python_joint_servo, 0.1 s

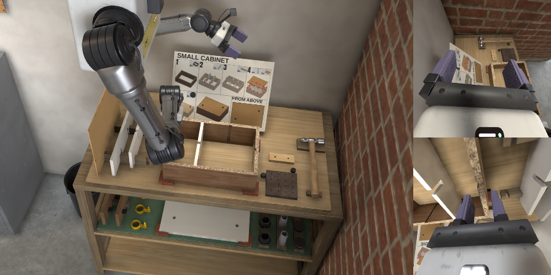R joints 21 2 -102 88 20 -82 9, 125 101 169, 0 0 -100, -100 -1 0, 35. L joints -31 14 16 136 32 -44 164, 353 324 435, 89 -13 -44, -18 -98 -6, 94. Torso joints 671. Base. Camera 353 -1102 1416, -5 69 -73, 99 12 5
right.servo_j([0.367, 0.029, -1.781, 1.528, 0.354, -1.426, 0.159])
right.gripper.move(0.035)
left.servo_j([-0.543, 0.246, 0.272, 2.374, 0.564, -0.767, 2.859])
left.gripper.move(0.094)
torso.move(0.671)
base.move(0.000, 0.000, 0.000)

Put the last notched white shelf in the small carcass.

right.servo_j([0.294, 0.008, -1.824, 1.537, 0.282, -1.455, 0.219])
right.gripper.move(0.038)
